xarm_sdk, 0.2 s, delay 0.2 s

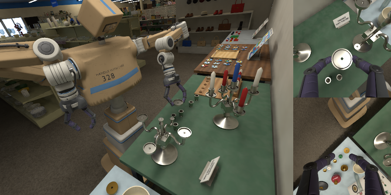R 288 -326 261, 0 0 -100, 62 78 0, 36, tips 0 -27 146, 0 26 146. L 454 100 205, 45 -22 -87, -46 -89 -1, 47, tips 0 32 146, 0 -32 146. Base. Camera 803 -426 637, -63 57 -53, 72 69 -12
right.set_servo_cartesian([288.0, -325.9, 261.4, 179.7, 0.1, 141.4])
right.set_gripper_position(244)
right.move_thumb(0.0, -26.9, 145.7)
right.move_index(0.0, 26.0, 146.2)
left.set_servo_cartesian([454.2, 99.7, 205.4, -179.4, -29.9, -27.7])
left.set_gripper_position(317)
left.move_thumb(0.0, 31.8, 145.5)
left.move_index(0.0, -31.9, 146.2)
base.move(0.0, 0.0, 0.0)

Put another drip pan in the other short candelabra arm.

right.set_servo_cartesian([288.1, -326.7, 261.1, 179.8, 0.1, 141.4])
right.move_index(0.0, 26.5, 146.1)
left.set_servo_cartesian([464.8, 35.1, 198.8, -179.5, -30.3, -35.0])
left.set_gripper_position(218)
left.move_thumb(0.0, 23.3, 143.6)
left.move_index(0.0, -18.8, 143.4)
base.move(0.0, 0.1, 0.0)
